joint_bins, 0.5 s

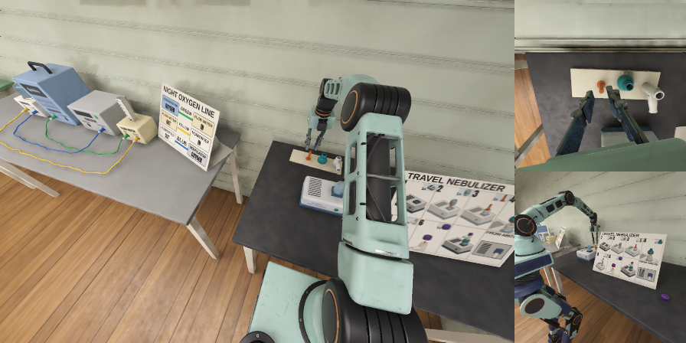R joints -8 60 4 57 -4 63 -4, 677 113 101, 0 0 -100, 27 -96 0, 30. Torso joints 379. Base. Camera -9 159 708, 58 20 -79, 32 -95 0

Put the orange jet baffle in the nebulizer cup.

129 134 128 128 128 122 127 55 128 128 128 128
